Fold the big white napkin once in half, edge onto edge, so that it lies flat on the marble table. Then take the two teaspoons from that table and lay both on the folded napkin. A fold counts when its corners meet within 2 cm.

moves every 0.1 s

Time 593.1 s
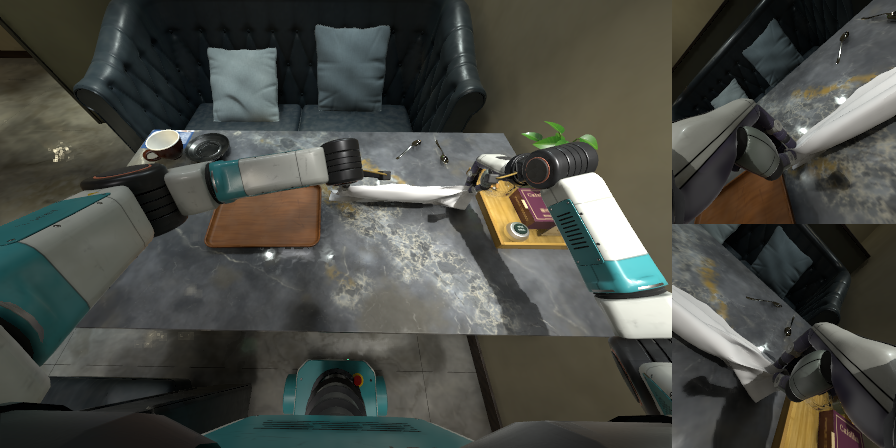C558 R596618348500600506499494600000t516541621i525553620m507553623r492529564l483531556e612585242 L510618351500600506501506400000t516461621i525449620m507450623r493471564l483469557e430568298

R500527472497500500500 L500527472497500500500
R499526472 L500526470e496513489
R500524471498500500500 L499525471498500500500e496512490
R500520472497500500500 L500520473497500500500
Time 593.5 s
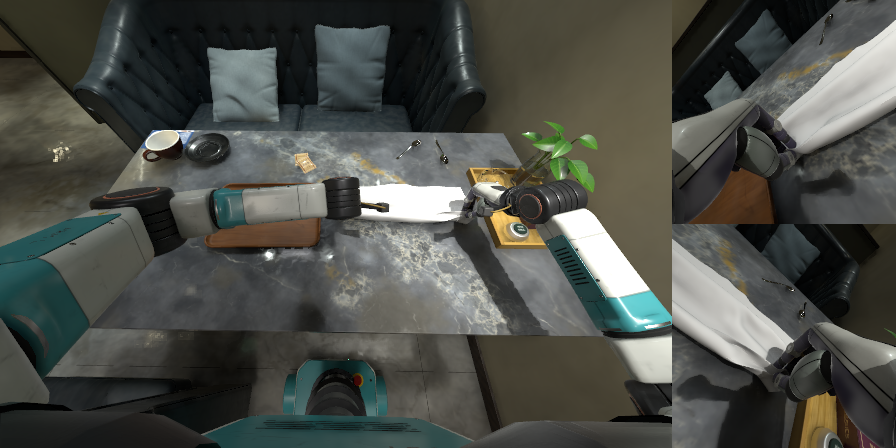C558 R597629336500600502499498600000t516541621i525553620m507553623r492529564l483531556e612586230 L510630338500600503501503400000t516461621i525449620m507450623r493471564l483469557e429574293

R500516476497500500500 L500516476
R500510483498500500500 L500511482498500500500
R500506488 L500507488
R500503494499500500500
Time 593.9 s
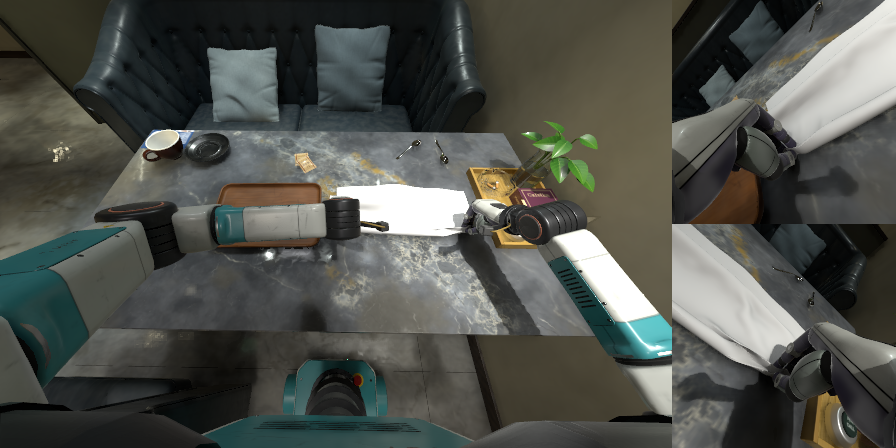C558 R596634328499600500499500600000t516541621i525553620m507553623r492529564l483531556e613586223 L510635330500600500501500400000t516461621i525449620m507450623r493471564l483469557e429578290

hold
R500500500 L500499500
hold
hold
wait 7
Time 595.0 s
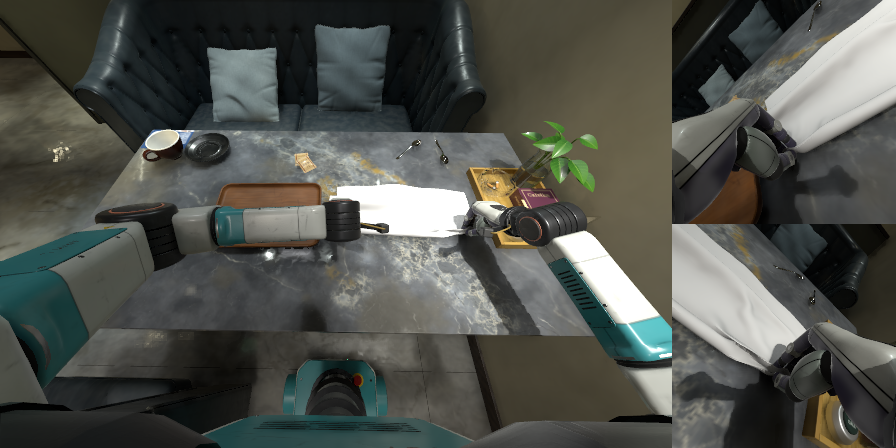C558 R596635327499600499499501600000t516541621i525553620m507553623r492529564l483531556e613586223 L510635330500600500501500400000t516461621i525450620m507450623r493471564l483469557e428578290

hold
hold
hold
hold
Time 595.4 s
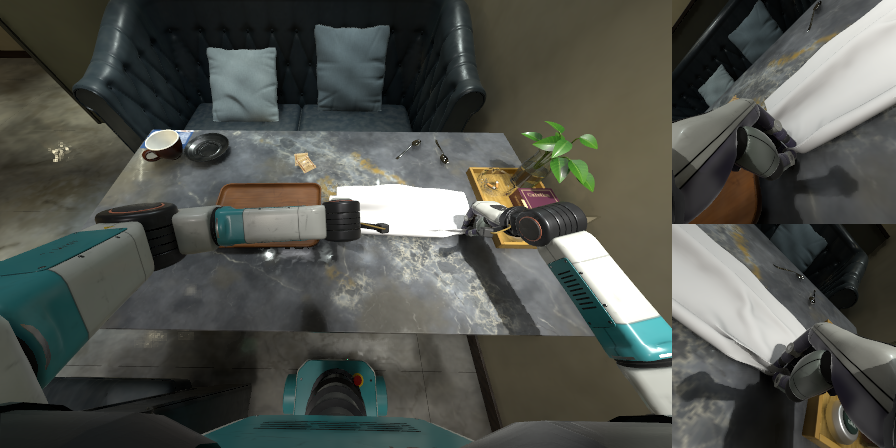C558 R596635327499600499499501600000t516541621i525553620m507553623r492529564l483531556e613586223 L510635330500600500501500400000t516461621i525450620m507450623r493471564l483469557e428578290

hold
R500500500 L500500500
R499500501 L499500500
hold
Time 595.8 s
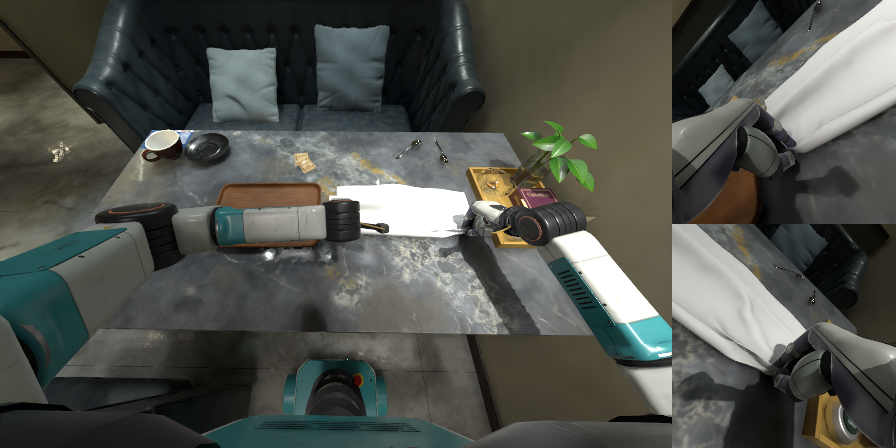C558 R596635327499600499499501600000t516541621i525553620m507553623r492529564l483531556e613586223 L509635330500600500502500400000t516461621i525450620m507450623r493471564l483469557e428578290

hold
hold
hold
hold
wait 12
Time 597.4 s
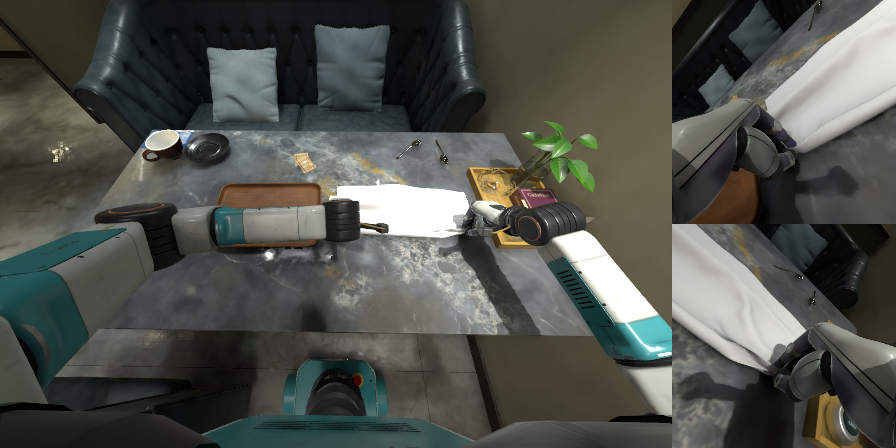C558 R596635327499600499499501600000t516541621i525553620m507553623r492529564l483531556e613586223 L509635330500600500502500400000t516461621i525450620m507450623r493471564l483469557e428578290

hold
hold
hold
R501499498 L501499499
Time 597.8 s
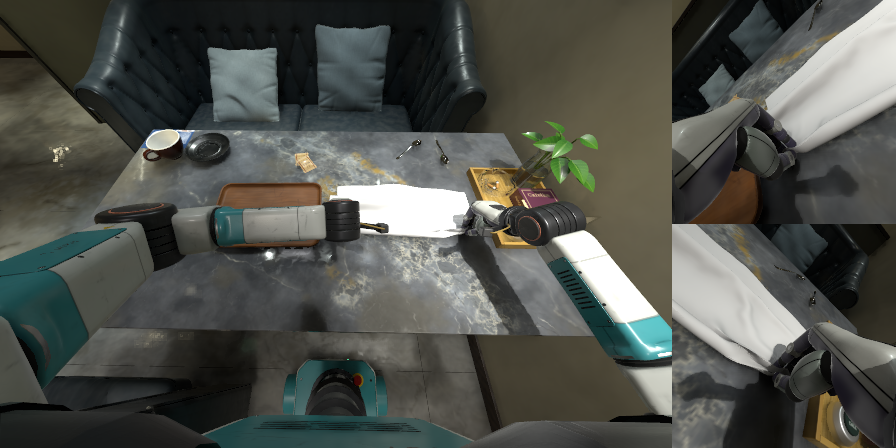C558 R596635327499600499499501600000t516541621i525553620m507553623r492529564l483531556e613586223 L510635330500600500501500400000t516461621i525450620m507450623r493471564l483469557e428578290

hold
hold
hold
hold
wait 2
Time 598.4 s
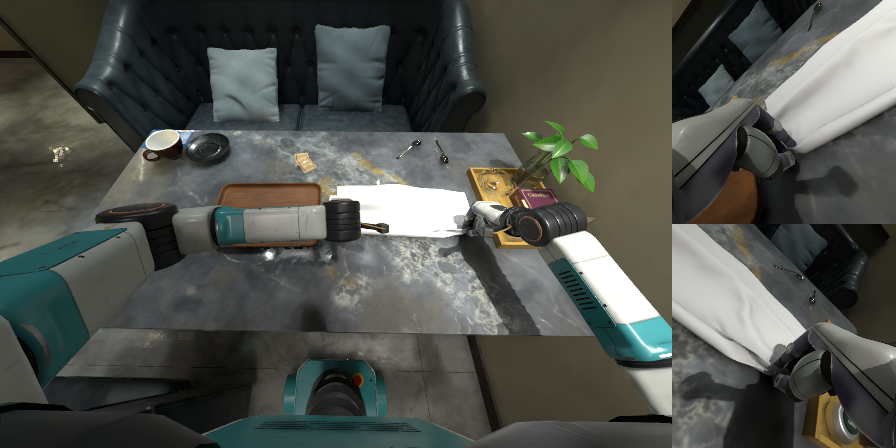C558 R597635327499600499499501600000t516541621i525553620m507553623r492529564l483531556e613586223 L510635330500600500501500400000t516461621i525450620m507450623r493471564l483469557e429578290

R500494503501500500500 L500494502
R500488506e499501504 L500488506501500500500
R500480510502500500500 L500481511502500500500
R499475515502500500500 L499475515e499487510
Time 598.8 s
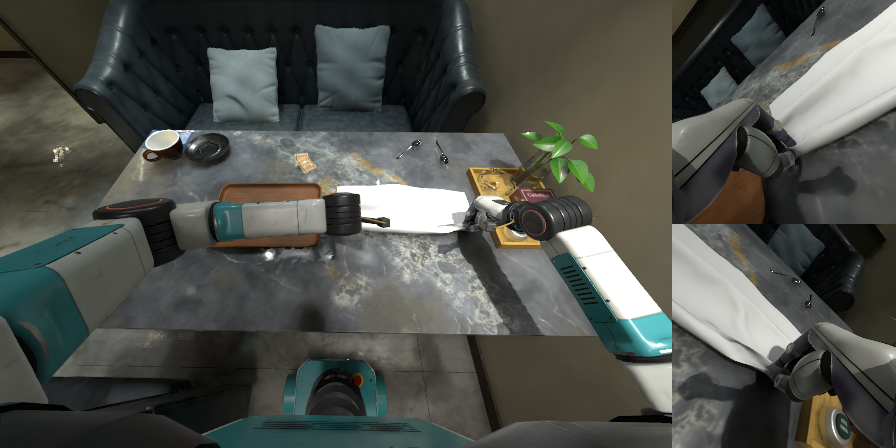C558 R597630330499600501499499600000t516541621i525553620m507553623r492529564l483531556e613586224 L510630332500600501501501400000t516461621i525450620m507450623r493471564l483469557e428576292

R500469519502500500500 L499470519502500500500e499483513
R500467522502500500500 L500467522502500500500
R500466525502500500500 L500466524502500500500
R500467526502500500500 L500466525502500500500
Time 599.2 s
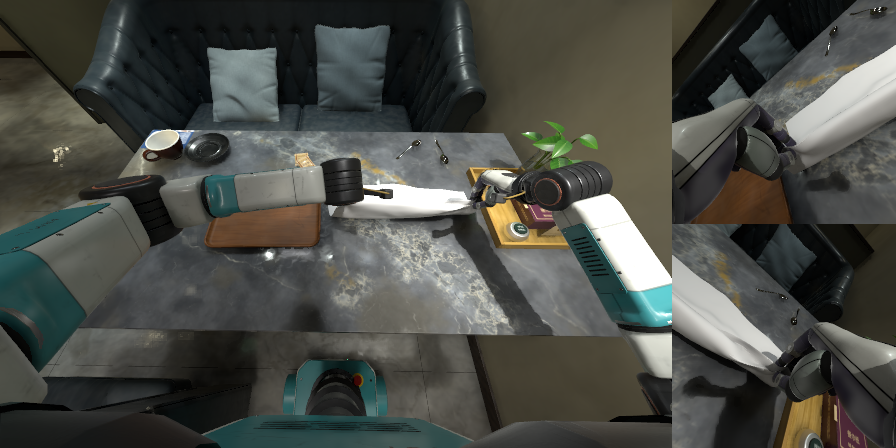C558 R596616340499600504499496600000t516541621i525553620m507553623r492529564l483531556e614584235 L510616342500600504501504400000t516461621i525449620m507450623r493471564l483469557e428569297

R500468526502500500500 L500467526502500500500
R500468527502500500500 L500468527502500500500e503481512
R500469528502500500500 L500469528502500500500e504480512
R500469529502500500500 L499470529502500500500e504481511
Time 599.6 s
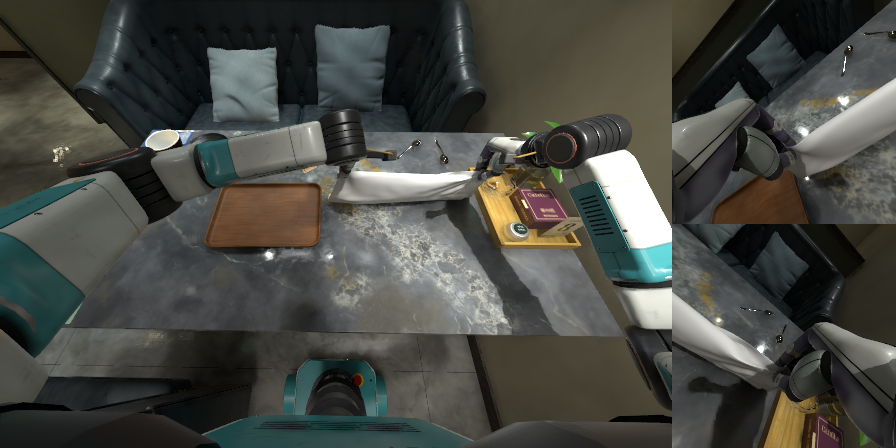C558 R597602352500600506499494600000t516541621i525553620m507553623r492529564l483531556e614581248 L510602354500600507501507400000t516461621i525449620m507450623r493471564l483469557e430561302

R500471529503500500500 L499471529502500500500
R499472530 L500471530503500500500
R499473532502500500500 L500473531
R500474532503500500500 L499475532502500500500
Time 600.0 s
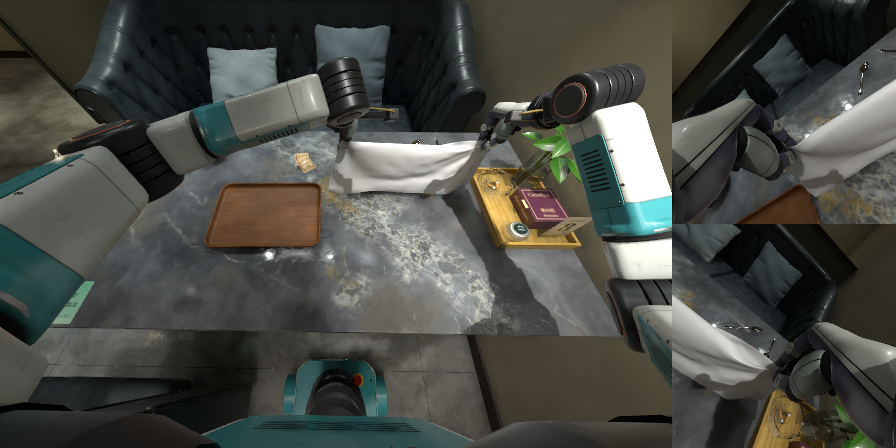C558 R596590365499600509499491600000t516541621i525553620m507553623r492529564l483531556e611576263 L509590368499600510501510400000t516461621i525449620m507450623r493471564l483469557e433553306

R500478530503500500500 L499478530502500500500
R500481526502500500500 L500480526503500500500
R500486519502500500500 L500486519e506488505
R499490513 L500490513502500500500t500487495
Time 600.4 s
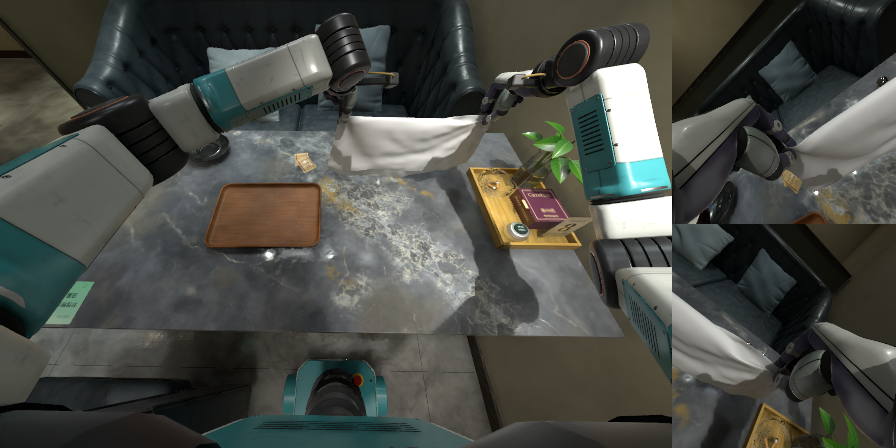C558 R596582377499599512499488599000t516541621i525553620m507553623r492529564l483531556e608571273 L509582379499599512501512401000t516461621i525449620m507451623r493471564l483469557e437548309

R500494505502500500500
L499498501
R499500501
L499500500
